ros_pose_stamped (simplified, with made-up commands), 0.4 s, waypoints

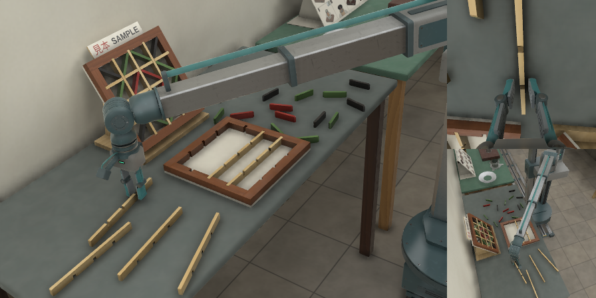R 865 -637 26, -1 0 -100, 17 -98 0, 24. Camera 1592 309 910, -63 -54 -56, -61 79 -9
pose: {position: {x: 0.8653, y: -0.6369, z: 0.0257}, orientation: {x: -0.996, y: -0.087, z: 0.003, w: 0.001}}
gripper: {position: 0.0242}

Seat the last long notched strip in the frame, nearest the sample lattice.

pose: {position: {x: 0.8648, y: -0.6369, z: 0.0222}, orientation: {x: -0.996, y: -0.087, z: -0.001, w: -0.001}}
gripper: {position: 0.0002}
